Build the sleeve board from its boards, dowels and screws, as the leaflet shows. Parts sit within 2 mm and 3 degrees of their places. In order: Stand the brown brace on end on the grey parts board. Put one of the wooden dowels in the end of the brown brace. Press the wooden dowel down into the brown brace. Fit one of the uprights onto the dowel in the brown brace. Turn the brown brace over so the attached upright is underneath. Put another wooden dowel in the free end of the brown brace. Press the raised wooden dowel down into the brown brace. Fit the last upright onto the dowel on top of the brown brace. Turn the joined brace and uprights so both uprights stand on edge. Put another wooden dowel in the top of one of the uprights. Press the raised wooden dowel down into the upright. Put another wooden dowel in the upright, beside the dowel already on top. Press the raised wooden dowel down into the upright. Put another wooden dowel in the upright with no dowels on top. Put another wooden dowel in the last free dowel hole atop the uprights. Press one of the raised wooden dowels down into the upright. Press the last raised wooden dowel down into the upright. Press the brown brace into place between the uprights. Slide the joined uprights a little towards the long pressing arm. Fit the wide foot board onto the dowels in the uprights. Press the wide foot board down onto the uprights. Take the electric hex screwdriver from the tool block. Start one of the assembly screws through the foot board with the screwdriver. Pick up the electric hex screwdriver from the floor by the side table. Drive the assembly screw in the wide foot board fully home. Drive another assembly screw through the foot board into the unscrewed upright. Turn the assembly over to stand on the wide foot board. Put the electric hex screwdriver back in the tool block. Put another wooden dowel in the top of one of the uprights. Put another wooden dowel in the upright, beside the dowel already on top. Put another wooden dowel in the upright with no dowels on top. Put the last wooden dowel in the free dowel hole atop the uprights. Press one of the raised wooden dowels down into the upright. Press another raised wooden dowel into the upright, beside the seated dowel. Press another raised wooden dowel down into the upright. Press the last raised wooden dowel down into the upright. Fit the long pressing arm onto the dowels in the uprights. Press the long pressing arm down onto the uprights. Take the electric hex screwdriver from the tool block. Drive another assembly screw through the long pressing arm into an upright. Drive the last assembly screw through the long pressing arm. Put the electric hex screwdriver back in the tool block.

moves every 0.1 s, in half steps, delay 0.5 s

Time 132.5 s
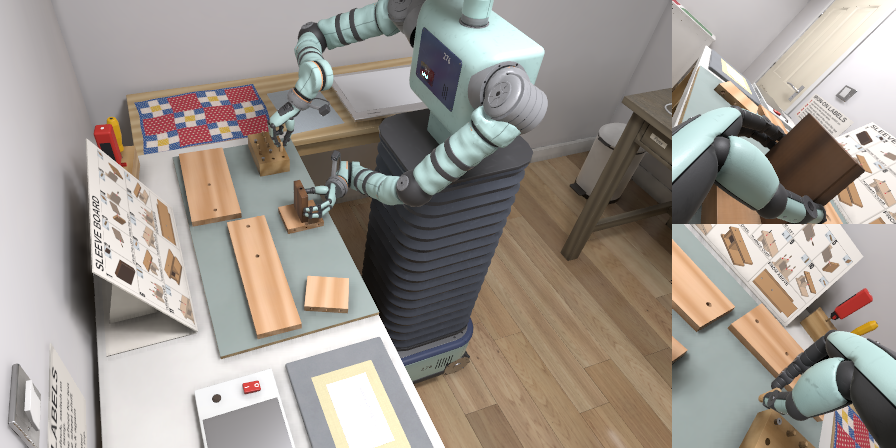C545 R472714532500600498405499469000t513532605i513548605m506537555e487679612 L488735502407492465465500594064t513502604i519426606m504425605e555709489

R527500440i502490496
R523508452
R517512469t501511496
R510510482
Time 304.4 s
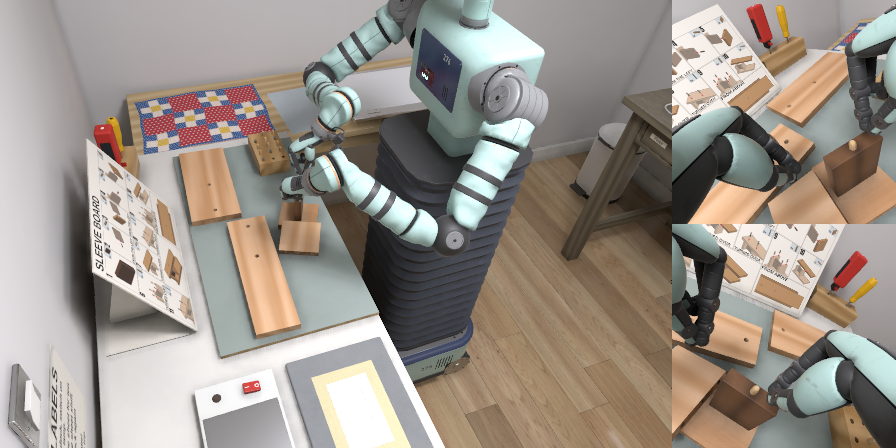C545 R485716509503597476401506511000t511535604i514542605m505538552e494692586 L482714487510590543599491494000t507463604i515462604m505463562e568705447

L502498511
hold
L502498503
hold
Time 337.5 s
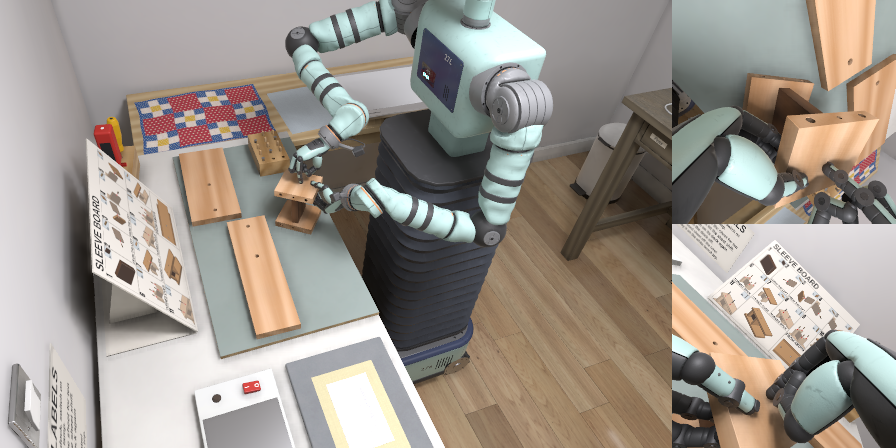C545 R483719505475594475413467464000t517537567i516531600m505536562e481668587 L492724499431489571513401497012t514474604i519449606m504449604e597721470

R506502538472508491500i500502501e518538566
R506504538472508491500e526550573
R506504538469510490500e532548570
R505504536469510490500i499502501e535542568
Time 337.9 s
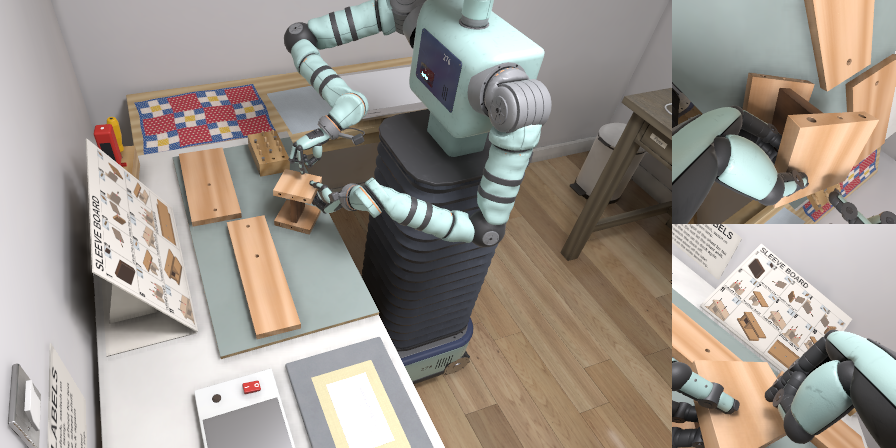C545 R484714511478590462409467474000t517536568i515536603m505536562e480668595 L492724499431489571513401497012t514474604i519449606m504449604e597721470

R504504535472510491500e540540565
R506506529472510491500e543540558
R505514520470508492500e546544547
R504520511470508492500e548548534
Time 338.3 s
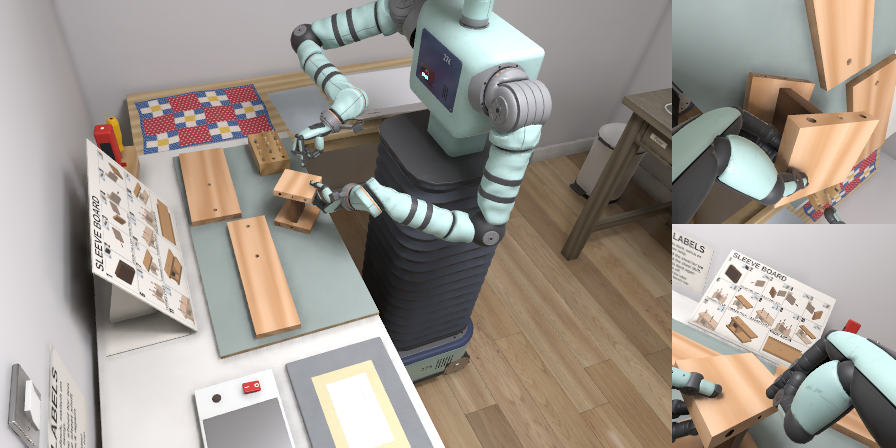C545 R485715518481582446406469486000t517537568i515538604m505536562e485677611 L492724499431489571513401497012t514474604i519449606m504449604e597722470

R505524504472510491500e552552525
R505526501472510491500e557552518
R507526500470510492500e557548515
R507526500470510492500e560548511
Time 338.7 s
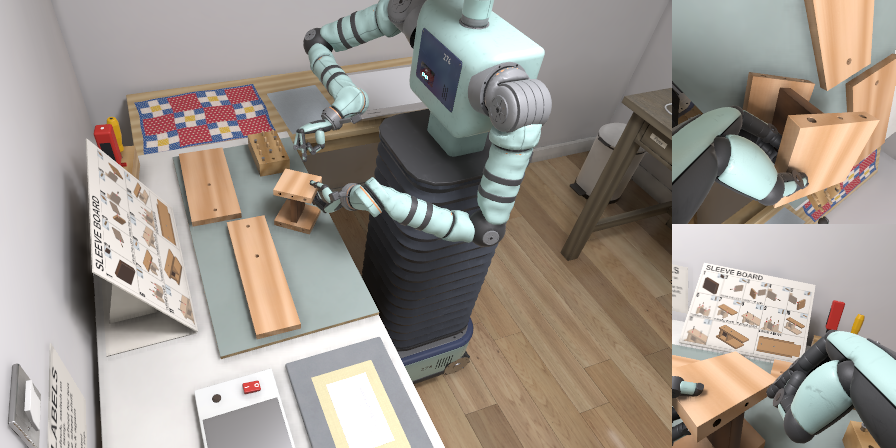C545 R486717523483569430403475499000t517537568i515538604m505536562e495686623 L492724499431489571513401497012t514474604i519449606m504449604e597721470

R505526501472510491500e562546507
R505526501472510491500e563544505
R506524499470510492500e569544499 Li498524488m500506498
R506524499470510492500e585548494
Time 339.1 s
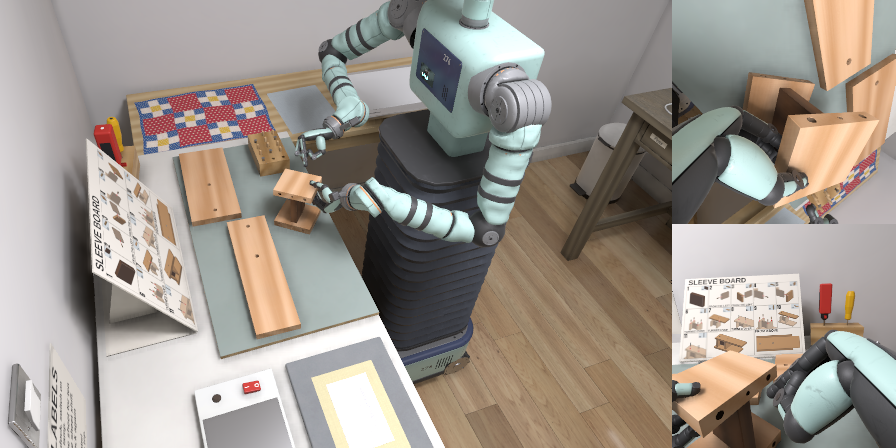C545 R487723523481554418402483511000t517537568i515538604m505536562e507697628 L492724499431489571513401497012t514474604i519449606m504449604e597721470

R506522499474508492500e596548490
R506518499480506493500e593540485
R505512501484506496500e574528484
R504506502490504499500e550518487
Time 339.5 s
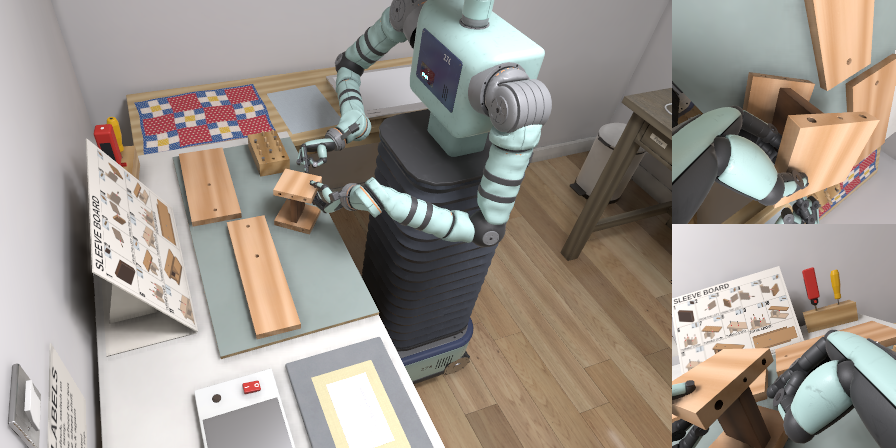C545 R488729522478536409402494521000t517537568i515538604m505536562e521707629 L492724499431489571513401497012t514474604i518449606m504449604e597722470

R503504501495502499500
hold
hold
hold
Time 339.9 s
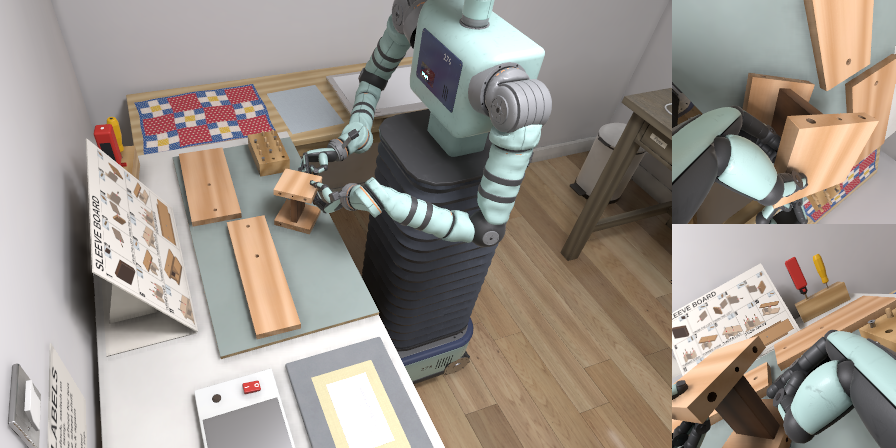C545 R489733521475521406404503526000t517537568i515538604m505536562e540716627 L492724499431489571513401498012t513474604i516449605m504449605e597721470

hold
Rt500501502i499504501m500500501
Rt500499515i499515504m500501510
Rt497485532i499533504m499511528
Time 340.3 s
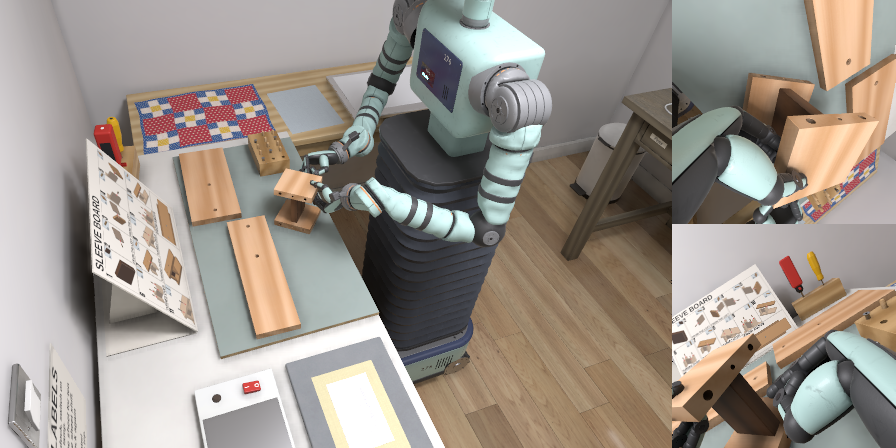C545 R489734521474520405404504527000t517537568i515538604m505536562e543717626 L492724499431489571513401498012t513474604i516449605m504449605e597722470

Rt494461534i503544500m498535539
Rt496457523i504538497m499546533
Rt498467507m500539516
Rt500483499m500522503
Rt500493498m500513500
hold
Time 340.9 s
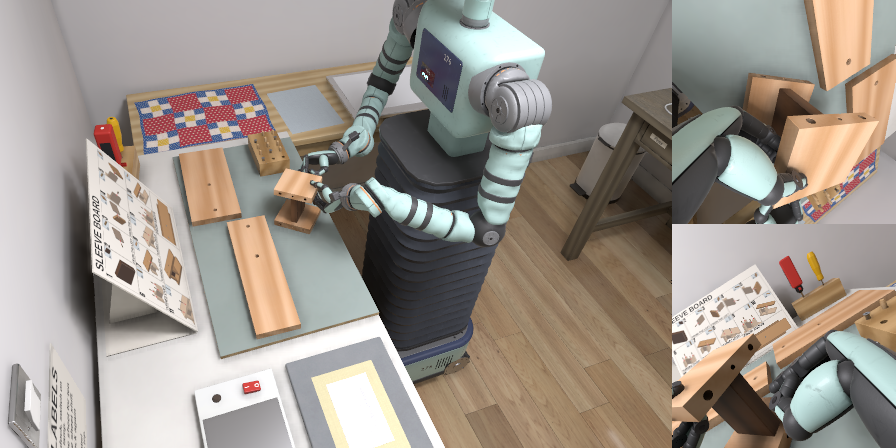C545 R489734521474520405404504527018t515525597i514566608m504545589e543717626 L492724499431489571513401498012t513474604i516449605m504449605e597722470

Rt500502501i500498501m500498500
R501498497t500508501i500493501m500489500e509502495
R500498496t500514501i500488501
R498498489t500511500i500488500m500489499e511508484
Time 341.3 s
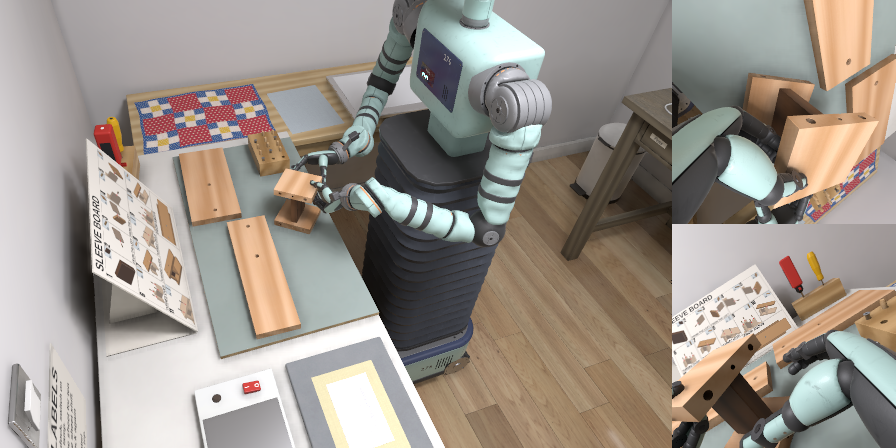C545 R489734521474520405404504527081t512492604i518589604m504585605e543717626 L492724499431489571513401498012t513474604i516449605m504449605e597722470

R496498481t501509500i500489500m500489500
R493502476500502500500i500489500m500488500e511514468
R490506471t500502498i500490500m500495500e520514458
R491506468t500507499i500496500m500495500e520514456
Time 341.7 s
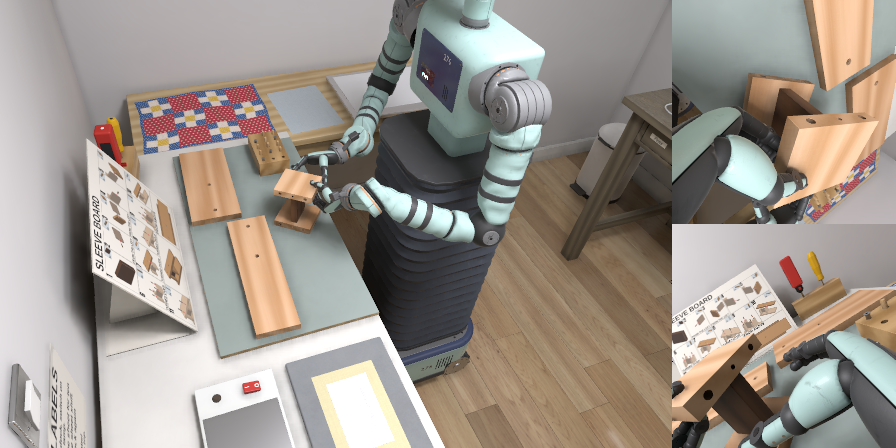C545 R489734521475520405404504527076t512494604i517584606m504581606e544717625 L492724499431489571513401498012t513474604i516449605m504449605e597721470

R492504467t500502500m500499500e518512455
R491504468500502500500t500510499i500494499m500494499e517512453
R492504470t500502500i500498500m500498500e518508455
R494502474m500499500
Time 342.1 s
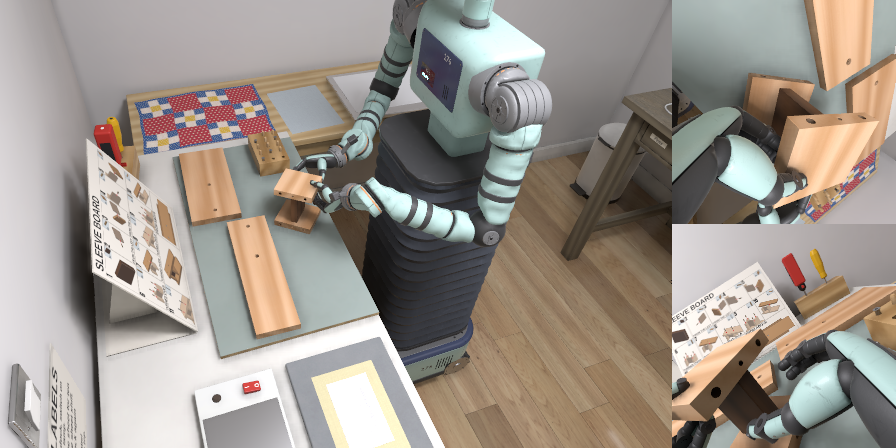C545 R487735516474520406404504528051t513506605i517569606m504568605e547720618 L492724499431489571513401498012t513474604i516449605m504449605e597721470

R495500480t500501500
R496500486
R499498491
hold
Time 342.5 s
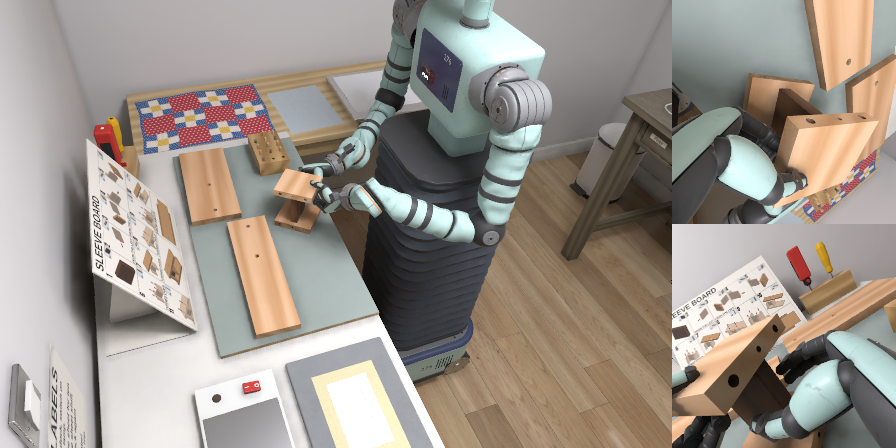C545 R485737508473520406404504528040t513512604i517564605m504564605e551723608 L492724499431489571513401497012t513474604i516449605m504449605e597721470

hold
Rt500501500i500498500m500498500
R501498502t500505500i500495500m500495500
Ri500495500
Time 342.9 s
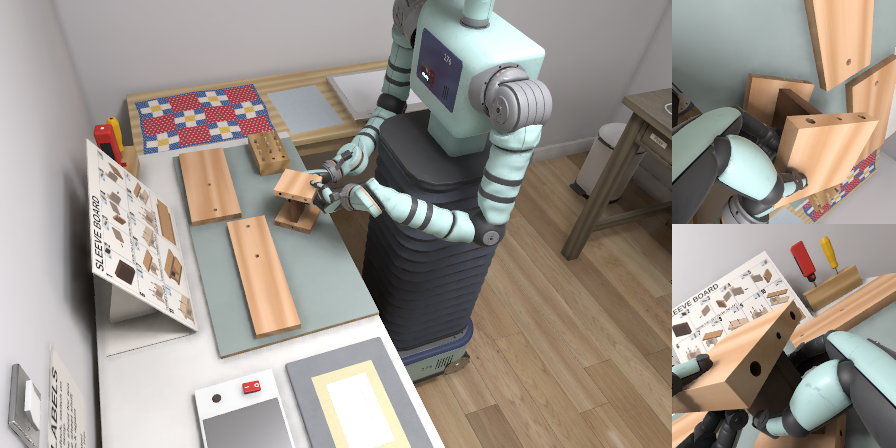C545 R483737504473520406404504528038t513514604i517564605m504564605e550723604 L492724499431489571513401497012t513474604i516449605m504449605e597721470

Ri500494500m500495500
Rt500504500i500494500m500495500
Ri500494500m500495500
Rt500503500i500494500m500495500
Rt500504500i500494500m500495500
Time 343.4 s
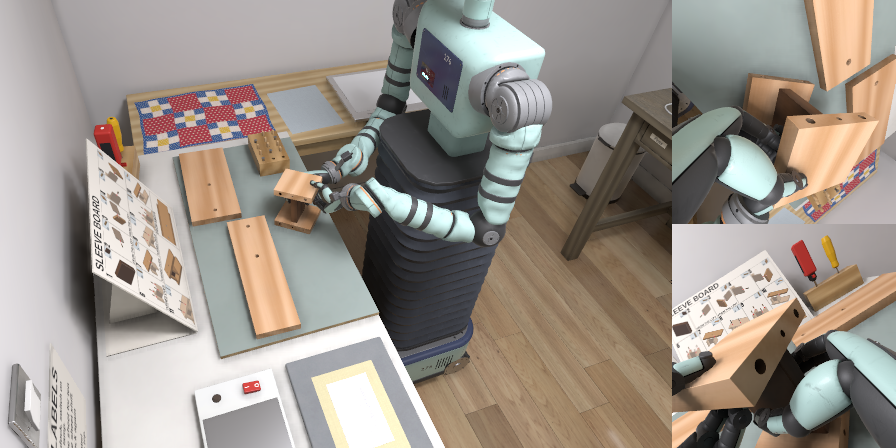C545 R483738504473520406404504528030t513518604i517560606m504560605e550723603 L492724499431489571513401497012t513474604i516449605m504449605e597721470

Ri500494500m500495500
Rt500504500i500499499m500495500
Rt500504500i500500499m500499500 Lt500472487
Rt500504499i500494498m500498499
